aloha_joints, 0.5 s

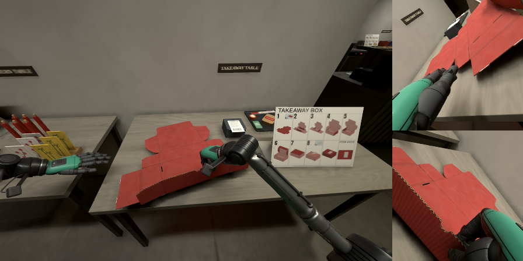R joints 20 30 -30 124 29 -82 15, 429 -83 917, 0 0 -100, 86 50 0, 0, tips 17 42 124, 21 54 127, 4 51 124, -11 47 120, -27 48 108. L joints 27 53 -16 59 107 -74 -87, 492 422 841, 12 -21 -97, -48 84 -24, 30, tips 56 -104 75, 27 -143 97, 4 -153 102, -18 -145 97, -40 -123 85. Torso joints 301. Base. Head -5 35. Camera 118 -7 1368, 77 -7 -63, -9 -100 1
[0.466, 0.922, -0.272, 1.038, 1.860, -1.296, -1.521, 0.31, 0.056, -0.104, 0.075, 0.027, -0.143, 0.097, 0.004, -0.153, 0.102, -0.018, -0.145, 0.097, -0.040, -0.123, 0.085, 0.354, 0.525, -0.530, 2.168, 0.511, -1.435, 0.259, 0.00, 0.017, 0.042, 0.124, 0.021, 0.054, 0.127, 0.004, 0.051, 0.124, -0.011, 0.047, 0.120, -0.027, 0.048, 0.108, 0.301, 0.000, 0.000, 0.000, -0.086, 0.612]

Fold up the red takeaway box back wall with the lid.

[0.535, 0.821, -0.306, 0.898, 1.830, -1.300, -1.618, 0.31, 0.056, -0.104, 0.075, 0.026, -0.143, 0.096, 0.004, -0.153, 0.102, -0.018, -0.145, 0.097, -0.040, -0.123, 0.085, 0.426, 0.527, -0.521, 2.154, 0.621, -1.492, 0.174, 0.00, 0.017, 0.078, 0.103, 0.018, 0.023, 0.111, 0.005, 0.047, 0.122, -0.011, 0.043, 0.118, -0.027, 0.047, 0.109, 0.301, 0.000, 0.000, 0.000, -0.086, 0.612]
